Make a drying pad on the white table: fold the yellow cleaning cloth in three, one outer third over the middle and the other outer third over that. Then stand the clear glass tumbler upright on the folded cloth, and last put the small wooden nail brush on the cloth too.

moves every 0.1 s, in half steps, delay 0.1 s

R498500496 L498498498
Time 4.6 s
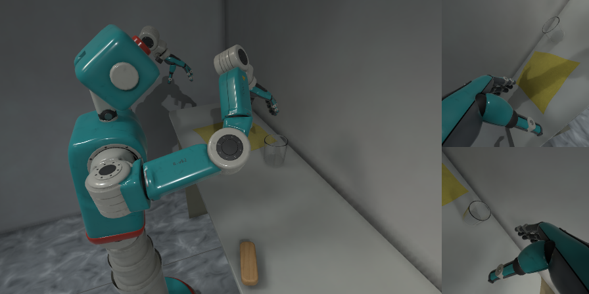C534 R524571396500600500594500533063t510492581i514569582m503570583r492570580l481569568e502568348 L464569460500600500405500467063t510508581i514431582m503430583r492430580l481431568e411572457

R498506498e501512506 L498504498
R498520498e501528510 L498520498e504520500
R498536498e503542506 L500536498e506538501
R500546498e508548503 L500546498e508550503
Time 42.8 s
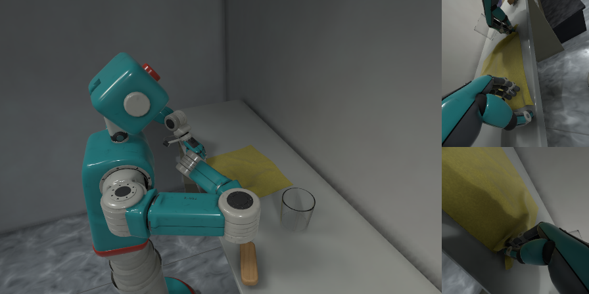C534 R497630383500600500593501537000t510525583i513532583m504532583r492529581l482530572e506593330 L475632424500600499418500557032t510490582i513448582m503449582r492448580l482446573e413587458

hold
Lm500498501
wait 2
Lt500495501i501505501m500504501r500505500l500503500
Li501505500
L496504500i500505500m500505500r500505500l500503500
L496504500t500495500i500507500m500505500r500505500l500503500
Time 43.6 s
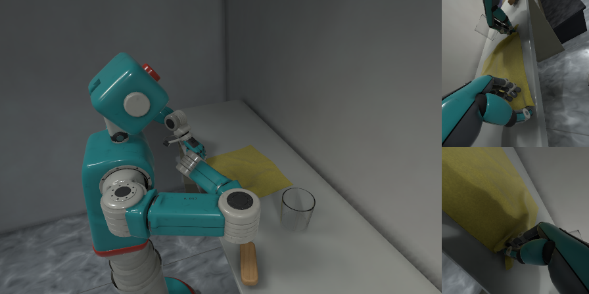C534 R497630383499600500593501537000t510525583i513532583m504532583r492529581l482530572e506593330 L475632424500600499418500557025t510487583i514451583m503452583r492452580l482449573e413587458

Lt500494500i500506500m500505500r500505500l500503500
Lt500494499i500506499m500505500r500505500l500503500
L496502502t500494500i500507500m500505500r500505500l500503500
Lt500495500m500505500r500505500l500504500
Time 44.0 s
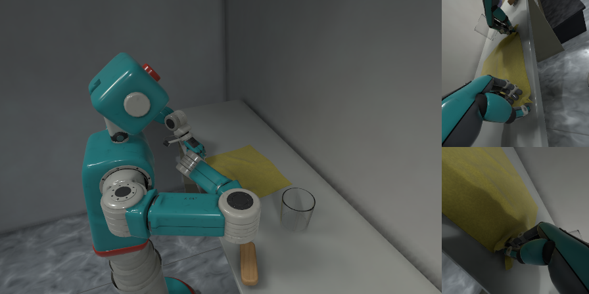C534 R497630383500600500593501537000t510525583i513532583m504532583r492529581l482530572e506593330 L475632424500600499418500557014t510481582i514457583m503458582r492458580l482452573e413588458

L496502500t500495500i500505500m500505500r500505500l500504500
L496504500t500494500i500507500m500505500r500505500l500506500
Lt500494500i500506500m500505500r500505500l500506500
Lt500494500i500507499m500505500r500505500l500507499
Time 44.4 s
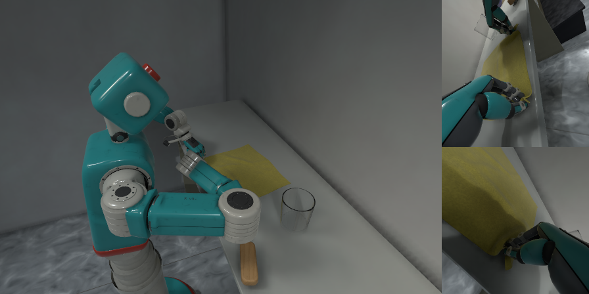C534 R497630383500600500593501537000t510525583i513532583m504532583r492529581l482530572e506593330 L475632424500600500418500557001t510475583i514463584m503464583r492464580l481458573e413587458

Lt500493499i500508498m500505500r500505500l500507499
Lm500506500r500506500l500506500
L498502500i500504499m500502500l501506500
Lt501485496i499506498m500502499
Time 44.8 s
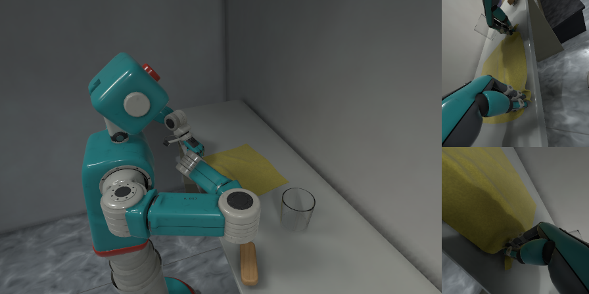C534 R497630383500600500593501537000t510525583i513532583m504532583r492529581l482530572e506593330 L475631424499600500418500557000t509475584i515467583m502468583r491471581l481467572e413587458

Lt502479492i498509496m501503497
Lt503477491i498510495m501504497
hold
hold
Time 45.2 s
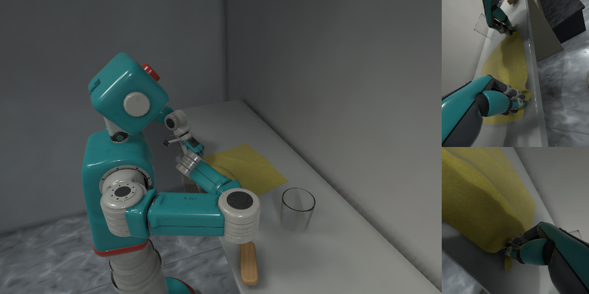C534 R497630383500600500593501537000t510525583i513532583m504532583r492529581l482530572e506593330 L475632425499600500418500557000t509473583i514466583m503467583r491472581l482470572e413588458

hold
L496502498i497510496
R500498498 L498500498
R505484492502496500500 L504486500
R513468489502494500500 L511468505
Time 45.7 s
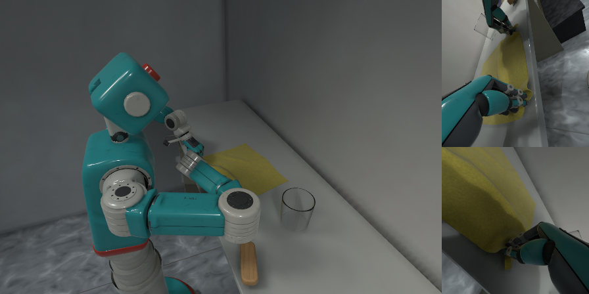C534 R497630383500600500593501537000t510525583i513532583m504532583r492529581l482530572e506593330 L475632425499600500418500557000t510472583i517467583m503467583r491472581l482470572e413588458

R522452486500492498500 L519446508500498498500
R528440487500490498500 L527432511
R533430494 L531424512
R536426502 L535424512
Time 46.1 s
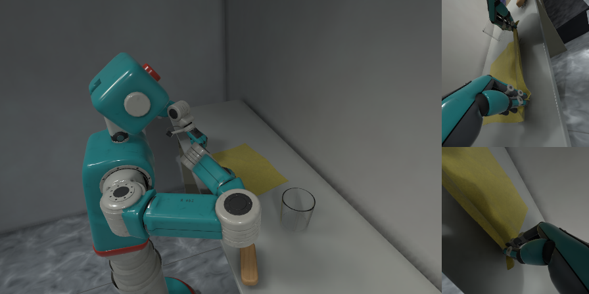C534 R502621381500600500591500542000t510525583i513532583m504532583r492529581l482530572e506587324 L479622427500600500417500556000t510472583i517468583m503467583r492472580l482470572e417592458

R531434508 L533434512
R525450509e495470506 L525448507
R514470504 L512470503
L502490500
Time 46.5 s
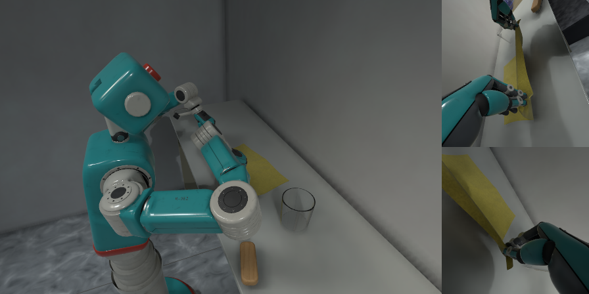C534 R509607383500600500590500543000t510525583i513532583m504532583r492529581l482530572e504579323 L487607429500600499418500557000t510472583i517468583m503467583r492472580l482470572e432599458

R498498498
hold
hold
hold
R511514505498498504500 L508512505500498504500
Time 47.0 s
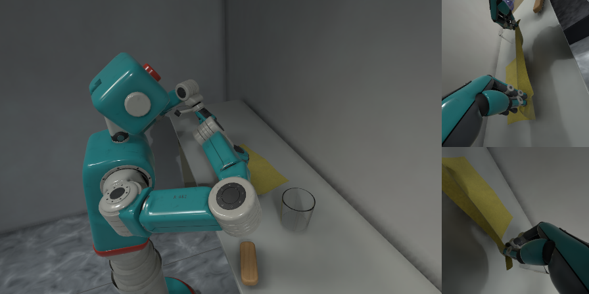C534 R509606383500600500590500543000t510525583i513532583m504532583r492529581l482530572e504579323 L487607429500600500417500556000t510472583i517468583m503467583r492472580l482470572e432599458

R525530515495494509500 L515528512497494510500
R538544522492492515500 L524542517492492513500
R543552527492490517500 L528550521492490515500
R543554527492492517500 L530552521492492517500
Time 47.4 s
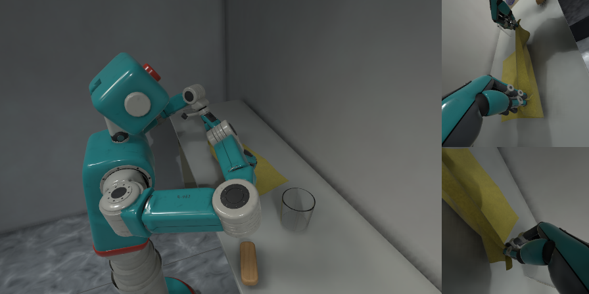C534 R515613386492600496588509547000t510525583i513532583m504532583r492529581l482530572e505582325 L491613432493600496415496553000t510472583i517468583m503467583r492472580l482470572e434601458

R542552525492494515500 L530550521492494515500
R538548522493496511500 L530546519492496513500
R532544518493498509500 L530544519495498511500
R525536513495500509500 L525536515495500508500
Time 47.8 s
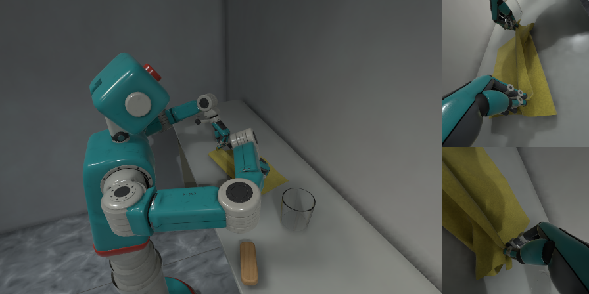C534 R524624392482598489584521550000t510525583i513532583m504532583r492529581l482530572e507588332 L497624437482598489414489550000t510472583i517468583m503467583r492472580l482470572e439606456

R519528510497500508500 L519528510497500506500
R509514505 L509514505500500504500
R502504500
hold
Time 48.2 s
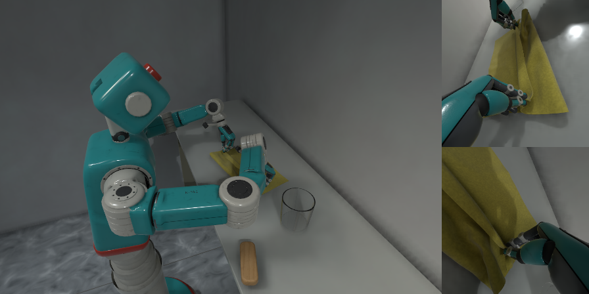C534 R528629394477596487583526549000t510525583i513532583m504532583r492529581l482530572e506591337 L501629440477597487415487550000t510472583i517468583m503467583r492472580l482470572e444608454

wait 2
Rt502515494i500493497m499498499r499502500l499502500 Lt502483493i496507497m500504498r500498500l499499501
Rt501503497i501503500m499507500r499509501l497510502 Lt500496498i497498500m499495500r499492501l497491502
Rt500490499i501517501m499515500r499520501l498520501 Lt500512500i498487501m500485500r499481501l498483501
Rt500485499i501520500m500517500r500520500l501520499 Lt501518499i499481500m500486499r500479500l501482500
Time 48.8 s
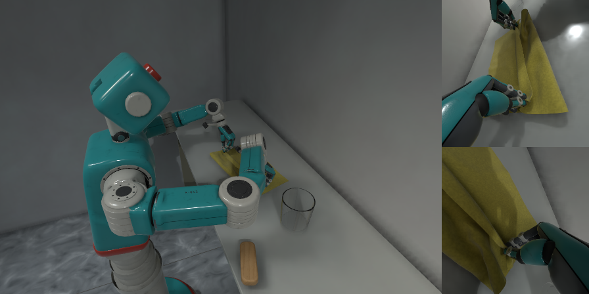C534 R528629394477597487583526549000t510525582i514535583m503535583r491534581l480536574e506591337 L501629440478597488415487550000t508473583i515467583m502464583r491467581l480465574e444608454

Rt500484500i500516499m500514500r501512499 Lt502519498i499480498m500486499l501487499
Rt500491500i500507499r501507499 Lt501511499i499489498m500493500r501492499l501494499
Ri500501500 Lt500504500i500496499l501496499
Rl500501500
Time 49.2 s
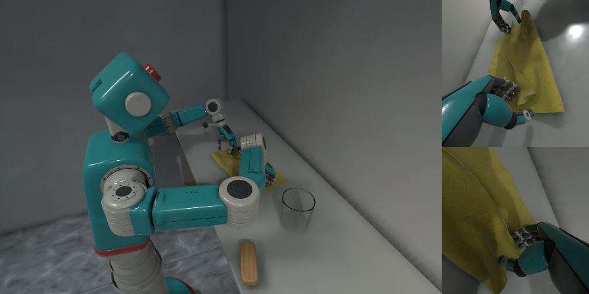C534 R528629394477597487583526549031t510510582i514552582m503551583r492550581l482552572e506591337 L501629440478597488415487550032t510490582i514448582m503449582r491449581l481449573e444608454

Lt500499500i500501500
hold
R500498498500500498500 L502498498500496498500
R506496503 L508496503502486498500
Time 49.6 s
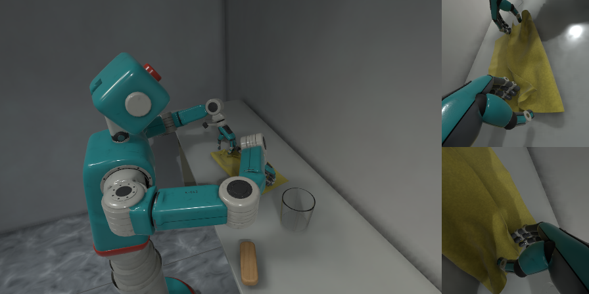C534 R528629394477597487583526549033t510509582i514552583m503552583r492552581l482553572e506591337 L501629440478597488415487550032t510490582i514448583m503448583r491448580l482447572e444608454

R513494508502500496500 L513494506504478496500
R519492510505500492500 L517492510507470495500
R521492510505500492500 L519492510509466495500
R521490510505498492500 L521492510509466495500
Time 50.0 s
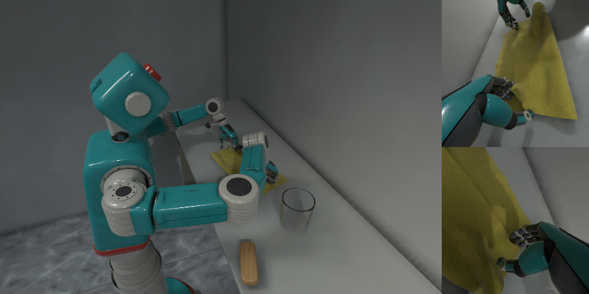C534 R531628396480597488584523549033t510509582i514552583m503552583r492552581l482553572e506591339 L504628441482597487408488537032t510490582i514448583m503448583r492448580l482447572e444607454

R519490510505498492500 L521490508509466495500
R517492510505500491500 L521490508507464495500
R517492510505500491500 L519492508506464497500
R517492508505500492500 L519492508508466497500
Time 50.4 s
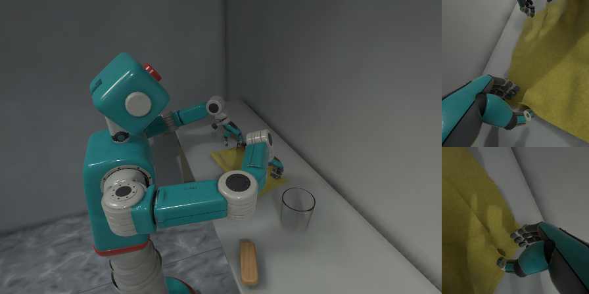C534 R535627399486599491585516551033t510509582i514552583m503552583r492552581l482553572e506591342 L509627444488599489401490511032t510490582i514448583m503448583r492448580l482447572e445607453

R517492510505500492500 L519492506509466495500
R517492510505500492500 L519492506509466495500
R517492510505500492500 L519492506509466495500
R517492510505498492500 L521490506509466495500
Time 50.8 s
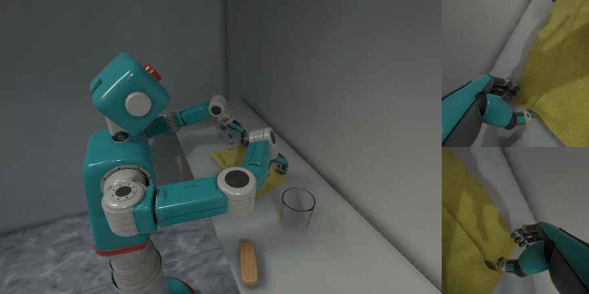C534 R540625402491600495585510551033t510509582i514552583m503552583r492552581l482553572e505590344 L514625446493599492401492485032t510490582i514448583m503448583r492448580l482447572e448607452

R517492510505498492500 L521490506509464495500
R517492510505500492500 L519492506509464495500
R515492508505500492500 L517492506507468495500
R511492505503500492500 L513494506504474496500
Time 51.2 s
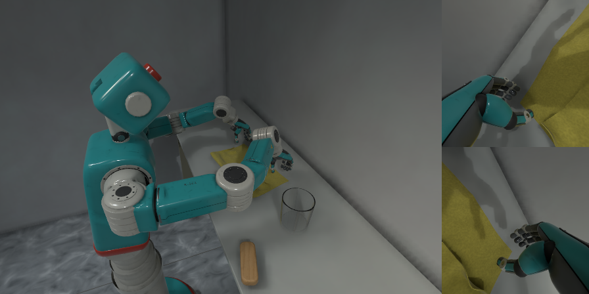C534 R544624405497600498585504552033t510509582i514552583m503552583r492552581l482553572e505590348 L519624448498600497409497460032t510490582i514448583m503448583r492448580l482447572e453606450

R506494503502500496500 L510494501504484498500
hold
L498498498
hold
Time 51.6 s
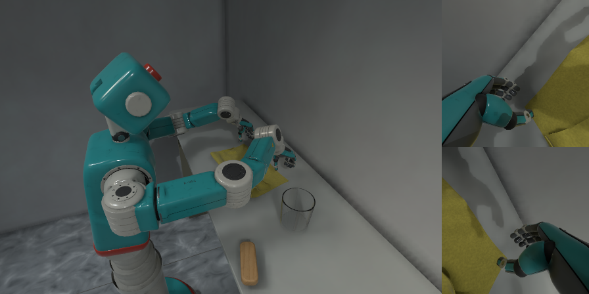C534 R547623406500600500585500552033t510509582i514552583m503552583r492552581l482553572e504590350 L522623449500600500414500448032t510490582i514448583m503448583r492448580l482447572e456606448

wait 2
L498498498500498500500
hold
R494498495
hold
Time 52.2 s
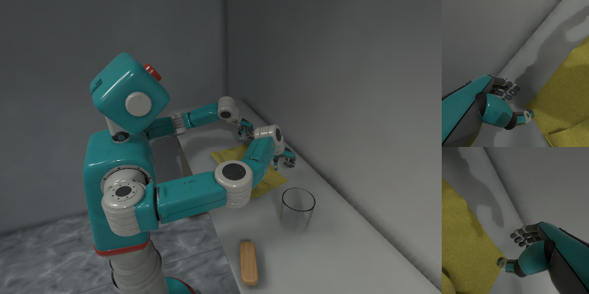C534 R547623406500600500585500552033t510509582i514552583m503552583r492552581l482553572e504590349 L521623449500600500415500448032t510490582i514448583m503448583r492448580l482447572e456606448

hold
R496500496
hold
R493498493 L496498496
R476496483 L487502487
